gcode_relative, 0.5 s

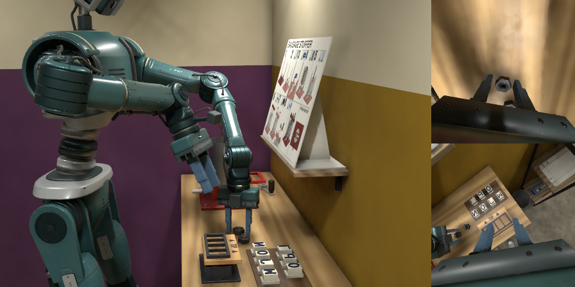R 392 -266 1025, 41 -10 -91, -23 -97 0, 40. L 441 0 816, -1 -1 -100, 98 -19 0, 44. Base. Camera 504 -1284 1326, -10 98 -20, 100 9 -1

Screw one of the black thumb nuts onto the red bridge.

T2 G91 G1 X0.0 Y0.1 Z0.3 A0.1 B-0.3 C-0.1 S0.9
